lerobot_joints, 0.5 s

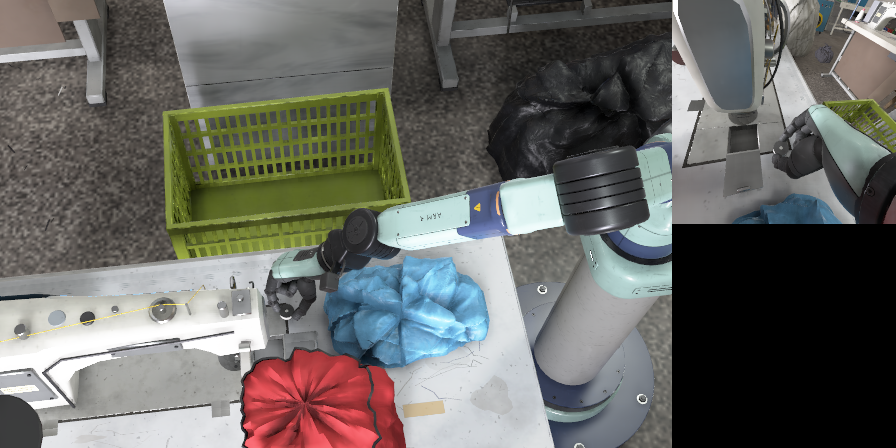R joints -35 51 -39 96 -71 -16 135, 672 88 24, 21 37 -91, 86 -50 0, 11, tips 15 28 124, 16 64 125, 7 44 69, -10 40 61, -21 40 55. Camera 645 670 1338, -5 -49 -87, -99 11 -1
{"j1.pos": -34.6, "j2.pos": 51.0, "j3.pos": -39.1, "j4.pos": 96.4, "j5.pos": -71.3, "j6.pos": -16.3, "j7.pos": 135.0, "grip.pos": 11, "thumb_x.pos": 15.1, "thumb_y.pos": 28.1, "thumb_z.pos": 123.9, "index_x.pos": 15.5, "index_y.pos": 63.9, "index_z.pos": 125.0, "middle_x.pos": 6.6, "middle_y.pos": 43.9, "middle_z.pos": 68.7, "ring_x.pos": -9.8, "ring_y.pos": 40.2, "ring_z.pos": 61.0, "little_x.pos": -20.8, "little_y.pos": 39.9, "little_z.pos": 54.7}

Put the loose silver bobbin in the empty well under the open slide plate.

{"j1.pos": -33.7, "j2.pos": 48.8, "j3.pos": -37.8, "j4.pos": 96.5, "j5.pos": -76.5, "j6.pos": -15.0, "j7.pos": 138.5, "grip.pos": 0, "thumb_x.pos": 15.7, "thumb_y.pos": 37.9, "thumb_z.pos": 121.4, "index_x.pos": 16.8, "index_y.pos": 54.5, "index_z.pos": 122.4, "middle_x.pos": 6.6, "middle_y.pos": 43.9, "middle_z.pos": 64.3, "ring_x.pos": -9.7, "ring_y.pos": 41.5, "ring_z.pos": 56.6, "little_x.pos": -21.1, "little_y.pos": 40.6, "little_z.pos": 52.0}
